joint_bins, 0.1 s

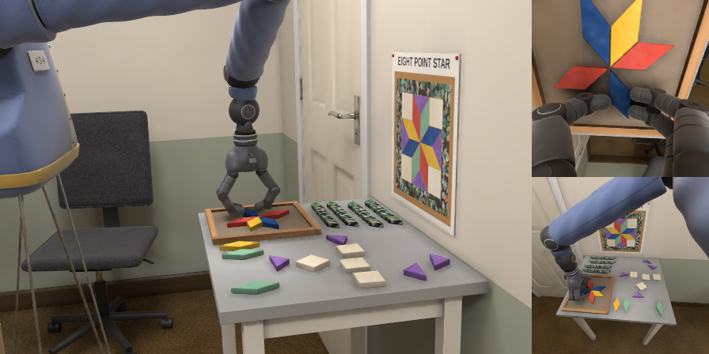R joints 99 2 -117 109 -62 0 8, 578 151 22, 0 1 -100, -99 -10 0, 27, tips 0 -26 159, 15 24 160, -15 23 160. Torso joints 705. Base. Camera 536 -1298 446, 6 97 -22, 100 -7 -4

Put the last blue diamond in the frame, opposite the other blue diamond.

128 128 128 128 128 128 128 20 128 128 128 128 128 128 128 128 128 128 128 128 128
